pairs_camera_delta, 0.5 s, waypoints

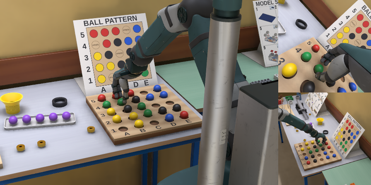R -63 17 1669, -2 89 46, -48 -42 77, 32, tips 15 23 124, 24 70 125, 6 70 125. Base. Camera 1570, 1 -90 -44

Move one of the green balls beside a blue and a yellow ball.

position x=+0 y=+11 z=+6 grip=-21 thumb thumb_x=+0 thumb_y=+4 thumb_z=+0 index index_x=+0 index_y=-4 index_z=-1 middle middle_x=+0 middle_y=-6 middle_z=+0 | base forward=+0 left=+0 turn_left=+0.0
